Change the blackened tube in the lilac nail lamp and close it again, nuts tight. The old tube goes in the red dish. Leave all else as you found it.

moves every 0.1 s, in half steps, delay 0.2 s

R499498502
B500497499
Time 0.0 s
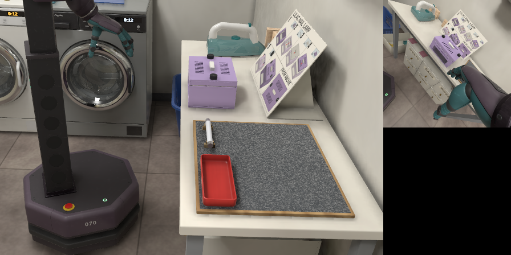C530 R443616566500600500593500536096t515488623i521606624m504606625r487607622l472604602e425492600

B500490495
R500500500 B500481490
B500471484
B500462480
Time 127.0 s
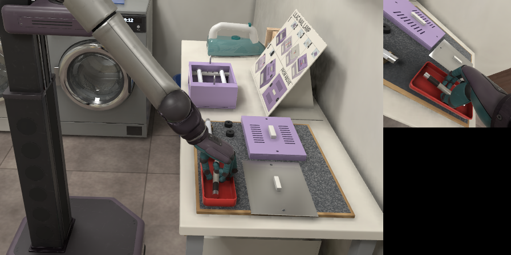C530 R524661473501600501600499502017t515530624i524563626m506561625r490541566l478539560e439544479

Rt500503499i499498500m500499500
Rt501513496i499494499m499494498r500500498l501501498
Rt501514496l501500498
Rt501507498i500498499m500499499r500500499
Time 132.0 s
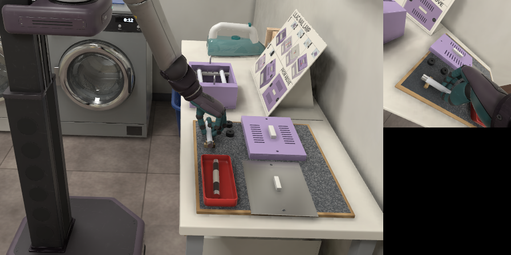C530 R522659526500600501600500502013t515532625i525559626m506559625r490541566l479539559e463531491

R499496502t504530487i497484494m499487494r500500497l501501497
R499490502r500500497l501501498
R499482502l501501498
R497472501m499487493r500500497l500500498
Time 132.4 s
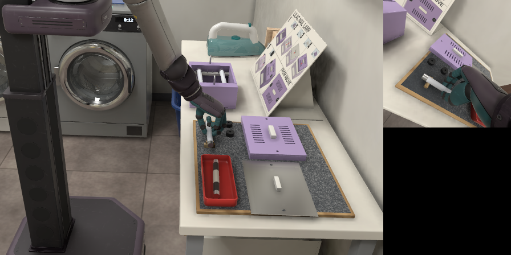C530 R522659526500600501600500502010t515535624i523559626m506559625r490540563l479539556e463531491

R497460501e494460508
R497448501i498484493r499500497l500500498e490450510
R498446499e489446512
R497448501e488450514
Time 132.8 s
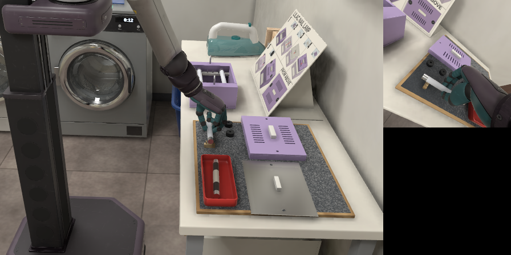C530 R522655526500600501600500502010t515534624i523559626m505559625r491540559l479540554e463527492

R498460499t503529488m500487494r500501499l500501499e492460514
R499470502e494472511
Re497484505
Ri497485494r500501499l500501499
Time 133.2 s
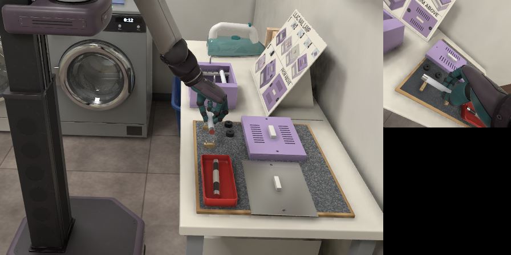C530 R522647526500600500600500502010t515534624i524559625m505559625r490541558l478541552e461518494

R497496501
hold
Rt504529487r500501499
hold
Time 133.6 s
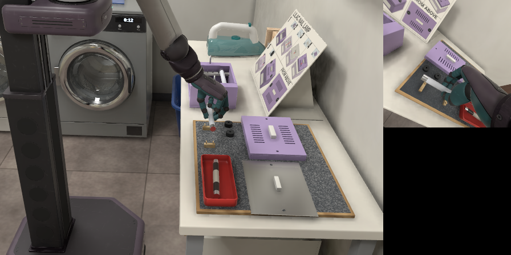C530 R522645526500600501600500502010t514534624i523559625m506559625r490542556l478542551e460517495

R497492501
R497482501
R498470517
R497458544498500499500
R499450579499500497500e526454545
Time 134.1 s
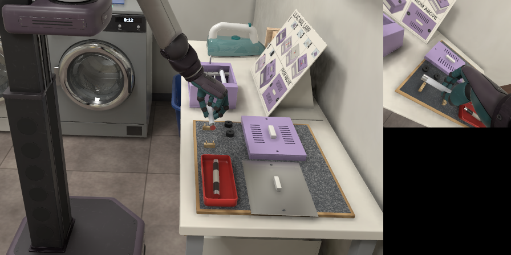C530 R522644526500600501600500502010t514534624i523559625m506559625r490543556l478542551e460516495

R501444609500502496500e539452559
R501444630501502494500e549456569
R502448646499500493500e562462583
R503458656499500493500e572476590
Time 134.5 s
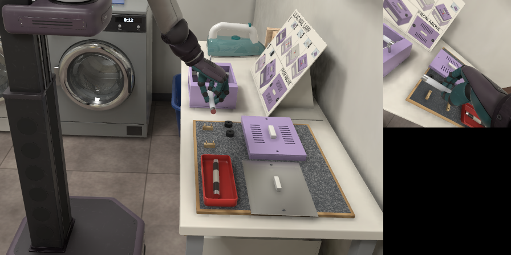C530 R522636538502600500600498502010t514534624i523559625m506559625r490543556l478542551e463509501

R504472663499500493500e582494598
R503484665499500493500e587510601
R502494662501500494500e586524602
R500500661501500494500e583534608
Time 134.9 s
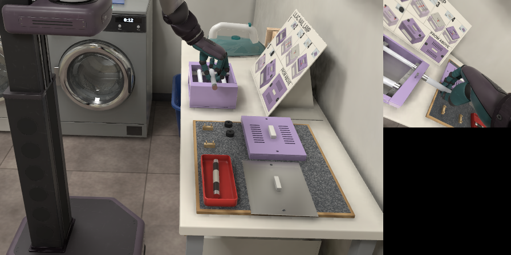C530 R524629563506600500600494501010t514534624i523559625m506559625r490543556l478542551e475504515

R504502663501500494500e578540614
R505504652499502493500e569540614
R504504633e555538602
R500510598500500496500e540536578
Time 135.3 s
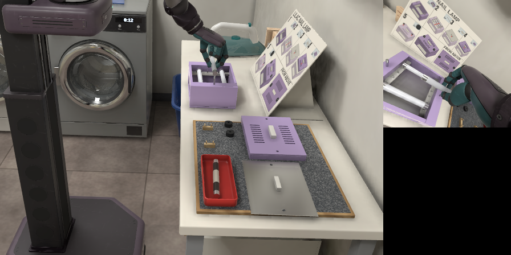C530 R525629590510600501600490501010t514534624i523559625m506559625r490543556l478542551e489508532

R498520558
R498522524
R499516506501500498500
hold
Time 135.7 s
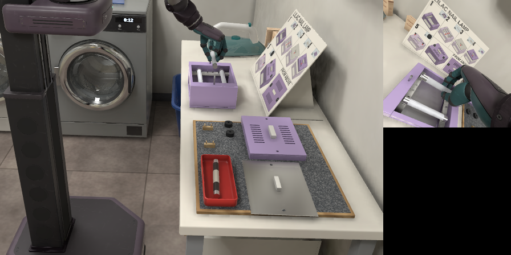C530 R526632606512599500599488501010t514534624i523559625m506559625r490543556l478542551e496514546

hold
hold
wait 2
R497498496
hold
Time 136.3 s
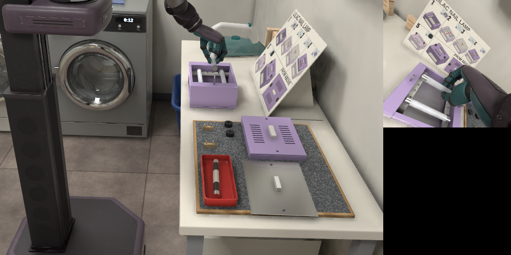C530 R526633606512599500599488501010t514534624i523559625m506559625r490543556l478542551e498517548

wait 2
R497510496
R497522496
R496544498
R498558499500498500500
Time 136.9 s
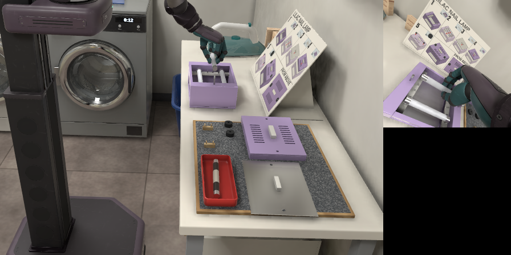C530 R526633606512599500599488501010t514534624i523559625m506559625r490543556l478542551e498517547

R496564498e520562504
R496556498
R495542497
R496528500
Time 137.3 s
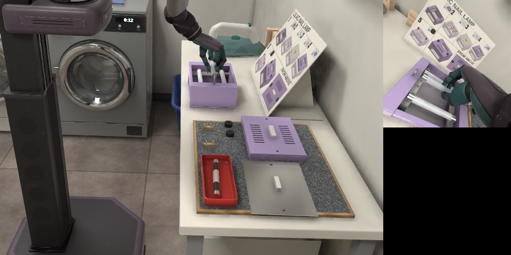C530 R526642606512599500599488502010t514534624i523559625m506559625r490543556l478542551e501524548

R497520501
R498516499
R498516499
R498512499
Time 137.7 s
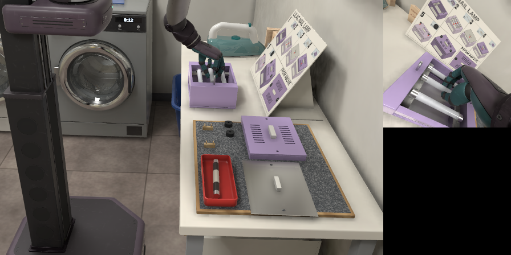C530 R525648606512599500599488502010t514534624i523559625m506559625r490543556l478542551e502530549

R498508499
hold
hold
R497502496t504525490i498486495m499488494
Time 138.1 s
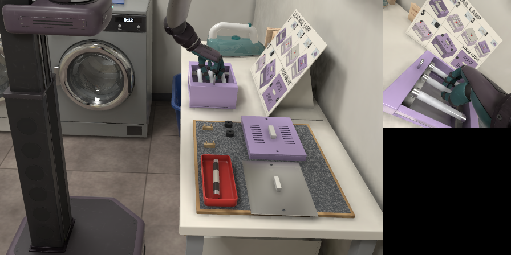C530 R525650606512599500599488502010t514535624i523559625m506559625r490543556l478542551e503532550

R497498496t503519493i499489496m500491495
R497494496t503515495i499491497m500493497
R498492499t502513496i499493497m500494497
R498490499t501511497i498494498m499494498
R498490499t501510497m499495498
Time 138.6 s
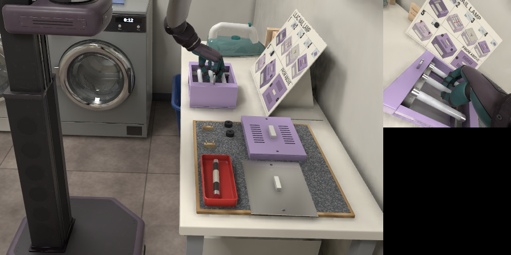C530 R525649606512599500599488502011t515534624i525559626m506560625r490543556l478542551e503532549

Rt501509498i499495499
Rt501508498m500496498
Rt501508498r500500501
Rt501508498l501499501
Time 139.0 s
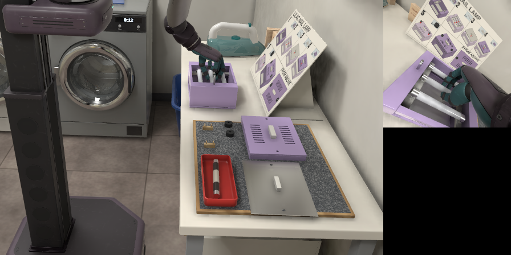C530 R526649606512599500599488502012t515533625i524560626m506560625r490543556l478542551e503531549

Rt501507498m500497499
Ri499496499r500500501
Rt500504499i500498499m500499499
Rt500501500i500501500m500500499r500500499l500501499
Rt500498500i500502500m500502500r500500499
Rt500496500i500504500m500505500
Rt500493500i500507500m500507501r500499502l500499501
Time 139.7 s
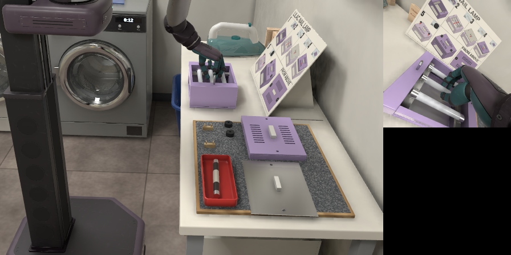C530 R526648606512599500599488502013t515532625i525560626m506560625r490542557l479541552e502531549

Rt500495499m500504500l501497503
Rt500498499i499503499r500499506l500499504
Rr500499504l500499503
R496492498t500501500l500501504
